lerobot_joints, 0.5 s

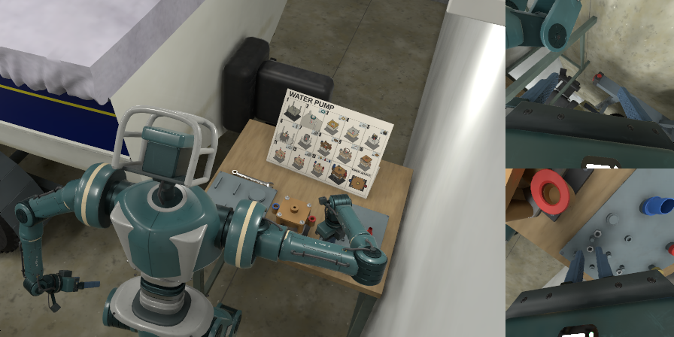R joints 70 93 -90 116 -98 72 -27, 320 -439 850, 0 0 -100, 79 -62 0, 22. L joints 5 57 -119 63 -104 -66 -159, 82 390 557, 61 -46 -64, 18 87 -46, 110. Torso joints 382. Base. Camera -761 -391 2283, 67 15 -72, 27 -96 6
{"right_j1.pos": 70.0, "right_j2.pos": 92.9, "right_j3.pos": -90.0, "right_j4.pos": 116.2, "right_j5.pos": -98.1, "right_j6.pos": 71.6, "right_j7.pos": -27.3, "right_grip.pos": 20, "left_j1.pos": 5.2, "left_j2.pos": 57.1, "left_j3.pos": -119.4, "left_j4.pos": 63.1, "left_j5.pos": -103.5, "left_j6.pos": -66.1, "left_j7.pos": -159.0, "left_grip.pos": 100, "t1.pos": 382.1, "forward.pos": 0.0, "left.pos": 0.0, "turn_left.pos": 0.0}

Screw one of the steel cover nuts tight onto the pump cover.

{"right_j1.pos": 69.3, "right_j2.pos": 92.6, "right_j3.pos": -90.5, "right_j4.pos": 115.6, "right_j5.pos": -98.6, "right_j6.pos": 70.6, "right_j7.pos": -28.6, "right_grip.pos": 20, "left_j1.pos": 5.2, "left_j2.pos": 57.1, "left_j3.pos": -119.4, "left_j4.pos": 63.1, "left_j5.pos": -103.5, "left_j6.pos": -66.1, "left_j7.pos": -159.0, "left_grip.pos": 100, "t1.pos": 382.0, "forward.pos": 0.0, "left.pos": 0.0, "turn_left.pos": 0.0}
